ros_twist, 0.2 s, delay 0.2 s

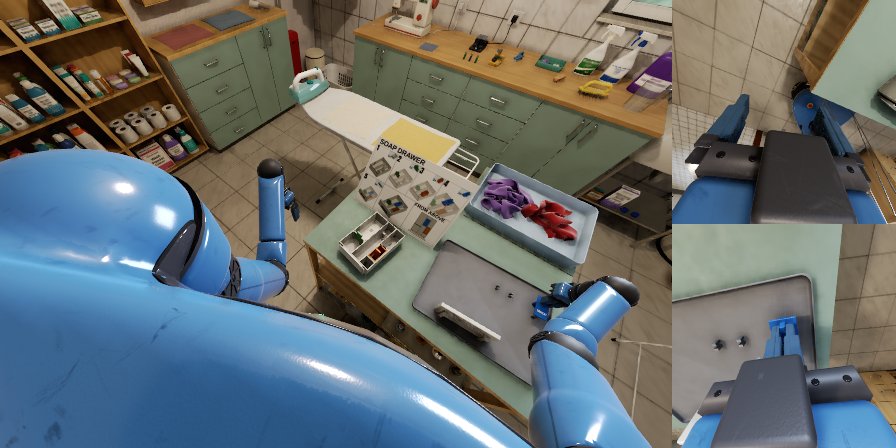R 570 -544 61, 12 -2 -99, -15 -99 0, 7. L 439 429 137, 0 0 -100, 0 -100 0, 94. Base. Camera 91 30 861, 46 23 -86, 45 -89 0

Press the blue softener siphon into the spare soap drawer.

right_twist: {linear: {x: -0.001, y: 0.001, z: 0.087}, angular: {x: 0.00, y: 0.00, z: 0.00}}
right_gripper: {position: 0.000}
left_twist: {linear: {x: 0.000, y: 0.000, z: 0.000}, angular: {x: 0.00, y: 0.00, z: 0.00}}
left_gripper: {position: 0.094}
cmd_vel: {linear: {x: 0.000, y: 0.000}, angular: {z: 0.00}}
